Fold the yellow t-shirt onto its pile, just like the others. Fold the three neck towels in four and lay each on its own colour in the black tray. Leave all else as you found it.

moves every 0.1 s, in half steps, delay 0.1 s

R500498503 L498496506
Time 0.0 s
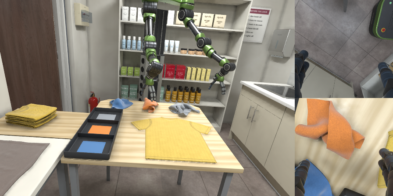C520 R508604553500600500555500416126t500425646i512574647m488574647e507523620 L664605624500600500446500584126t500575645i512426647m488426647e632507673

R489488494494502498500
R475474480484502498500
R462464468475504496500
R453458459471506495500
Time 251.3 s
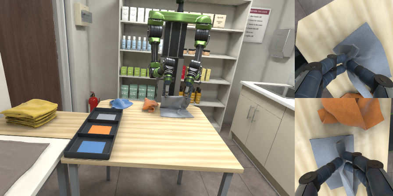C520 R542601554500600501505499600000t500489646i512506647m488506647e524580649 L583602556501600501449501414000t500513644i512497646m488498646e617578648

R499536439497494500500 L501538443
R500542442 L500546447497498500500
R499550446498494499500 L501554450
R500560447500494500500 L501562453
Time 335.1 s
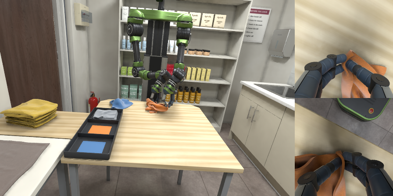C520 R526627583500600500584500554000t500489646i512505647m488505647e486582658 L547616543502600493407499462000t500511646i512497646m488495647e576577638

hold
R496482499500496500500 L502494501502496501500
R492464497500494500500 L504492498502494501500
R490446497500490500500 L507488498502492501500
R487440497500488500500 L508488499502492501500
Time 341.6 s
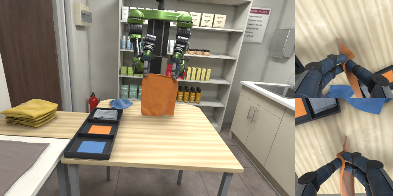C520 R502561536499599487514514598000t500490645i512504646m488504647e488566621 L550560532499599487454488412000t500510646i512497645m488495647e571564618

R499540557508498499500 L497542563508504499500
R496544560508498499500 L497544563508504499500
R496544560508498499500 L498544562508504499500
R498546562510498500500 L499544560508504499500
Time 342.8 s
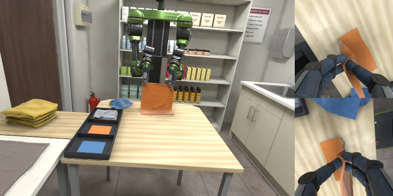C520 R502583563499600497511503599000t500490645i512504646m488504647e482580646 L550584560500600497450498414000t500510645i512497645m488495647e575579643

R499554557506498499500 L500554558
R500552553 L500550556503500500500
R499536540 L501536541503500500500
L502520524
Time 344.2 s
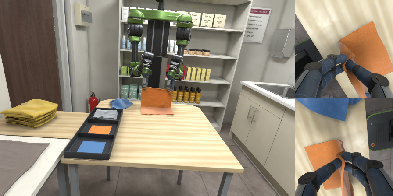C520 R502594571500600500510500600000t500490645i512504646m488504647e478583658 L550595569501600500449500414000t500510645i512497645m488496647e578583656

R501520450500496500500 L500520467500496500500
R501522450498496499500 L500522467500496500500
R502530448498494499500 L502528464500496500500
R500538444498494499500 L502536458
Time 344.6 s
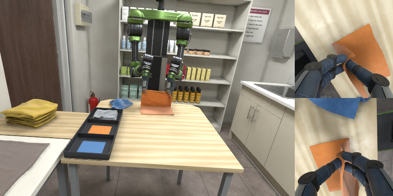C520 R502598563500600500507500600000t500490645i512504646m488504647e479582653 L550598564501600500451501413000t500510645i512497645m488496647e577582654

R500546442500494500500 L503540454
R498548440500494500500 L502544451500498500500
R499548439500494500500 L502548451
R501550440497494500500 L501550453497496500500
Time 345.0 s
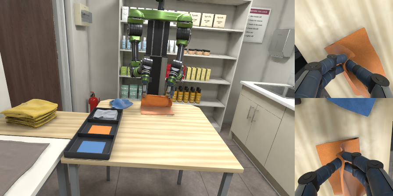C520 R502604554500600501504499600000t500490645i512504646m488504647e480580648 L550604557501600501452501412000t500510645i512497645m488496647e577581650

R502552448497494500500 L502552458
R503556457497494500500 L502554464
R502556464 L502554468
R502558468498496499500 L500556470500498500500
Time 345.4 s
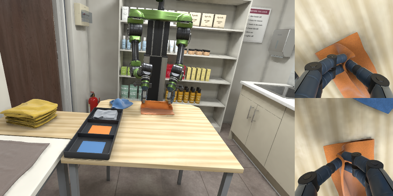C520 R503613545500600500501500600000t500490645i512504646m488504647e481579643 L551612549500600500453501412000t500510645i512497645m488496647e576580646

R499558469498496499500 L500558470500496500500
R498556470500496500500 L501556473
R499542479 L502540481
hold
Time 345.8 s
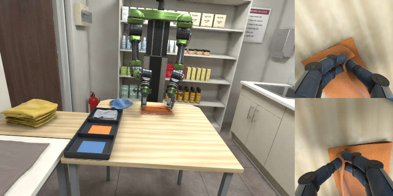C520 R503622540500600500499500600000t500490645i512504646m488504647e481578640 L551622544500600501455501411000t500510645i512497645m488496647e576579644

L501508498
hold
R499498502
hold
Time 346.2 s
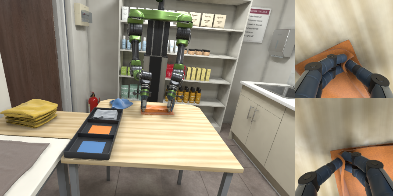C520 R503625538500600500498500600000t500490645i512504646m488504647e481577639 L551624543500600500455501411000t500510645i512497645m488496647e576579643

Rt500525486i500482490m500479488 Lt500475486
R500498497t500517491i500490494m500487493 Lt500483491i500509495m500512493
R501498496t500501498i500505499m500504498 L502500501t500499497i500494499m500496497
R502498491t500489500i500515500m500515499 L503500500t500511500i500483501m500485499
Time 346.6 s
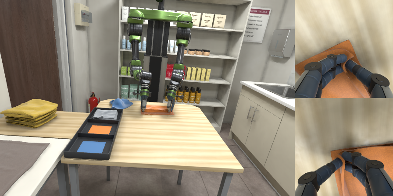C520 R503625538500600500498500600000t500490645i512505646m488505647e481577639 L551625543500600500455501411000t500510645i512496645m488495647e576579643

R502500491t500487501i500516501m500516500 Lt500513500i500483501m500484500
R503502492t500488501i500513501m500514500 L501500498t500512501i500485501m500484501
R503502492t500495501i500506501m500506501 L498500499t500505501i500494501m500493501
Rt500499500i500501500 Lm500499500
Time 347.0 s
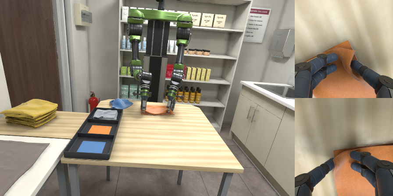C520 R503625536500600500498500600026t500478645i512521647m488521646e482576638 L551625543500600500455501411027t500523645i512479646m488478646e576579643

Lt500499500i500501500
Rm500499500 Lt500499500i500501500
Lm500501500
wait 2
R501494488 L500496487
R501492476 L496492472
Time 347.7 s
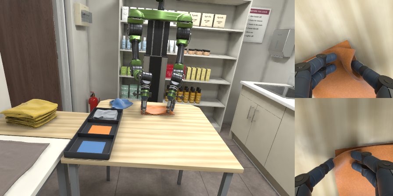C520 R503625536500600500498500600026t500478645i512521647m488521647e482576637 L551625543500600500455501411026t500522646i512479647m488479646e576579643

R502488464 L496488459
R501490463 L497486458
R500490470 L498488470
hold
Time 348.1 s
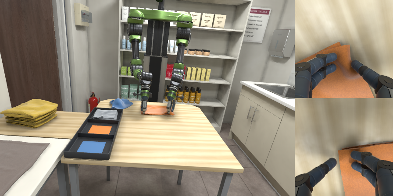C520 R504624531500600500498500600026t500478645i512521647m488521647e483574632 L550624537500600500455501411026t500522646i512479647m488479646e575576638

hold
hold
hold
hold
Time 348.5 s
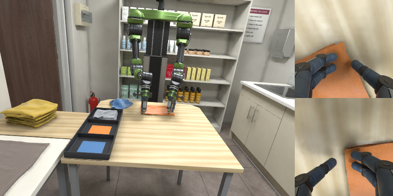C520 R503623529500600500498500600026t500478645i512521647m488521647e483573630 L550623535500600500455501411026t500522646i512479647m488479646e575576636

R503482500498512499500t500496500i500504500m500504500 L505482494498506499500
R505464496498524499500t500488500i500513500m500513500 L509466489498512499500
R508448496497536500500t500486500i500514500m500514500 L513450487500516500500
R510446500500540500500 L517444491500518500500
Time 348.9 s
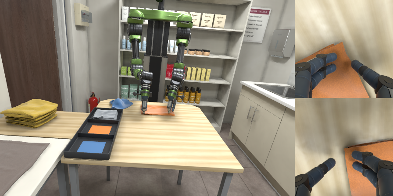C520 R504622528500600500503500600035t500473646i512525647m488525647e483573630 L551621534501600500453500412026t500522646i512479647m488479646e575575635

R514456508500544500500 L532444502500520500500
R518470516500546500500 L546448515500522500500
R522482524500546500500i500501500 L559452525500522500500
R525488530499548502500 L564452529500522500500
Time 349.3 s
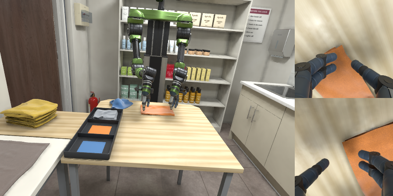C520 R505615529500600500525500597055t500463645i512535647m488535647e486571629 L555613534501600500444500417026t500522646i512479647m488479646e576574633

R527490531500548503500 L569452528500522500500
R527492531502548501500 L570454527500522500500
R525492530500548500500 L572456525502522501500
R524492528500548500500 L572458525502522501500
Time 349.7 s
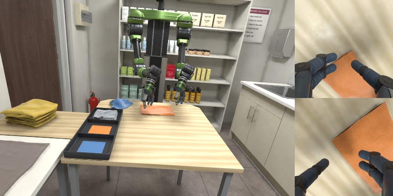C520 R510613533500600499549501587055t500463645i512536647m488536647e489571629 L565606538501600499435500424026t500522646i512479647m488479646e580575634

R524492528500548500500 L572456525500522500500
R525492527500546500500 L570456527501522498500
R526498528500546500500 L566462528501522498500
R528508529500546500500 L561468532501520498500
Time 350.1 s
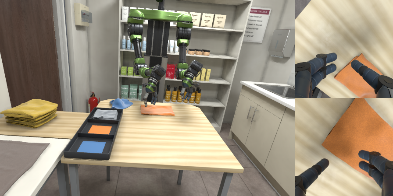C520 R513612537500600499570500572055t500463645i512536647m488536647e492570629 L576599541500600499426500432026t500522646i512479647m488479646e585575634

R528516529502546501500 L557476534500520500500
R528520529502546501500 L553478536500520500500
R530520530500546500500 L549478535500520500500
R530518530500548500500 L543476533501520498500
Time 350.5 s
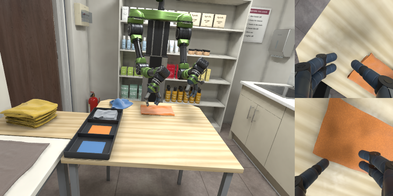C520 R518614542500600500585500553055t500463645i512536647m488536647e495569628 L586595546500600499419500441026t500522646i512479647m488479646e588575635

R532518534500548500500 L544476534501518498500
R532518534500546500500 L547476534501518498500
R530518536500546500500 L550478533502518501500
R528518532500544500500 L550480533502518501500
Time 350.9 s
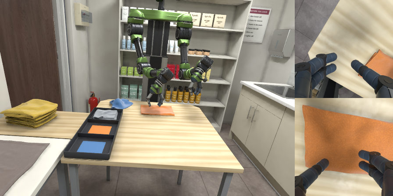C520 R523617546500600499596501529055t500463645i512536647m488536647e498568628 L593592551501600499414500450026t500522646i512479647m488479646e591576636

R519512522500532500500 L536486525500514500500
R509506515
hold
hold
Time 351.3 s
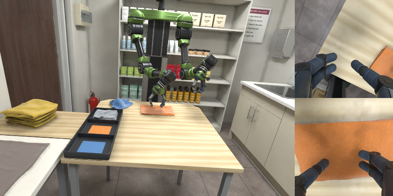C520 R527620550499600499599501510055t500463645i512536647m488536647e501566627 L600589555500600499410500457026t500522646i512479647m488479646e594575636

hold
L499498502
R499502502501502498500
R498518499501504498500
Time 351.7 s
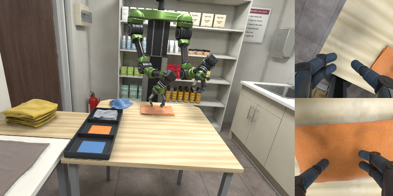C520 R527620550499600500600501510055t500463645i512536647m488536647e501566627 L600589555501600499410500457026t500522646i512479647m488479646e594575636

R497534498500506500500
R496538499
R497530500
R499522502
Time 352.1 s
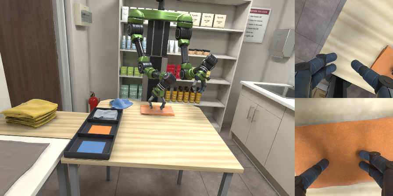C520 R527625550499600500600501507055t500463645i512536647m488536647e501566626 L600589555501600499410500457026t500522646i512479647m488479646e594575636

R499516502
R498512503
hold
hold
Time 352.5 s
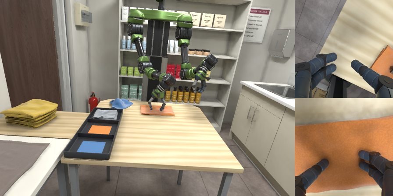C520 R527627550500600500600501507055t500463645i512535647m488535647e501566626 L600589555501600499410500457026t500522646i512479647m488479646e594575636

Ri500501500m500501500
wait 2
Rt500505500i500495500m500495500
hold
Rt500505500
Rt500505500i500495500m500495500
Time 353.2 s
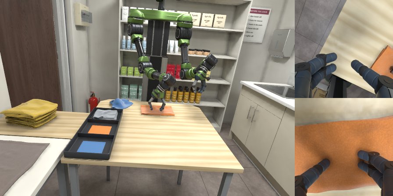C520 R527627550500600500600500507050t500466645i512533646m488533647e501566626 L600589555501600499410500457026t500522646i512479647m488479646e594575636

R498504503t500505500m500495500
Rt500505500i500495500m500495500
Rt500505500m500495500
Rt500505500i500495500m500495500
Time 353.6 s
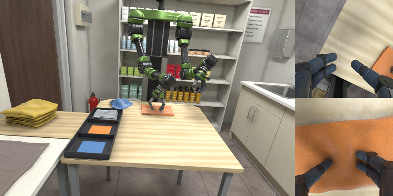C520 R527627550500600500600500507042t500470646i512530646m488529647e501566626 L600589555501600499410500457026t500522646i512479647m488479646e594575636

Rt500505500m500495500
Rt500505500i500496500m500495500
Rt500505500i500496500m500495500
Rt500505500i500496500m500495500
